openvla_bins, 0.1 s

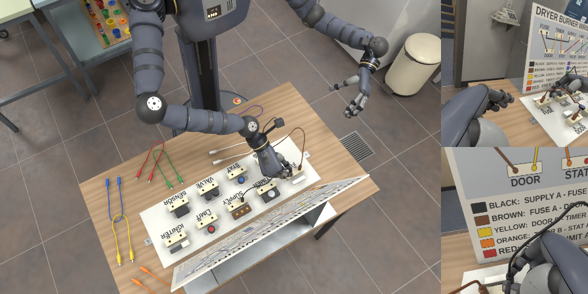R 236 82 1148, 68 31 67, 4 89 -45, 1, tips 16 36 125, 16 58 126, 7 45 64, -10 42 57, -22 42 52. L 421 -165 1182, -74 52 43, -27 -81 53, 96, tips 15 12 123, 21 -106 124, 4 -106 125, -13 -107 122, -28 -104 102. Camera 1131, -4 -46 -89

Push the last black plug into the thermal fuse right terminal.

128 128 128 128 128 128 0 128 129 128 128 128 128 128 128 129 128 128 128 128 128 128 128 128 128 128 128 128 255 128 128 128 128 128 128 128 128 128 128 128 128 128 128 128
